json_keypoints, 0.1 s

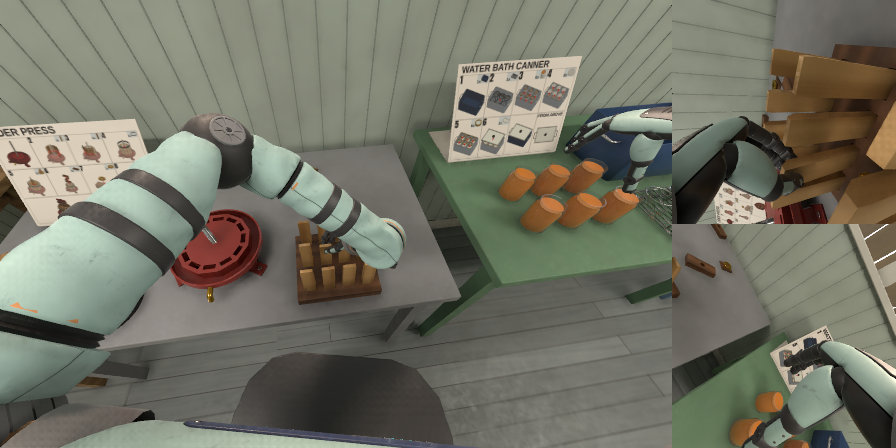R 443 -389 386, 8 -19 -98, 93 37 0, 81, tips 13 -10 103, 18 89 104, 3 90 105. L 421 52 128, -12 57 -81, -98 -20 0, 7, tips 13 -28 104, 20 -48 106, 5 -48 105. Base. Camera 112 3 645, 59 5 -81, 7 -100 -1
{"right": {"points": [433.8, -366.2, 502.9, 396.5, -408.1, 385.5, 489.8, -370.5, 385.5], "thumb": [12.7, -10.3, 103.3], "index": [17.8, 89.1, 104.2], "middle": [3.4, 89.6, 105.2]}, "left": {"points": [434.7, -17.1, 224.9, 407.2, 48.9, 127.6, 433.8, 54.4, 127.6], "thumb": [13.0, -28.2, 104.2], "index": [20.0, -48.1, 105.9], "middle": [5.3, -47.8, 105.1]}, "base": [0.0, 0.0, 0.000]}

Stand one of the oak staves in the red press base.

{"right": {"points": [433.6, -366.5, 502.9, 396.4, -408.4, 385.5, 489.7, -370.7, 385.6], "thumb": [12.6, -10.2, 103.3], "index": [17.8, 89.0, 104.3], "middle": [3.4, 89.4, 105.3]}, "left": {"points": [435.7, -17.1, 232.0, 411.7, 49.7, 134.7, 431.3, 53.7, 134.7], "thumb": [14.1, -44.0, 98.4], "index": [18.1, -38.6, 102.3], "middle": [4.7, -40.8, 101.1]}}
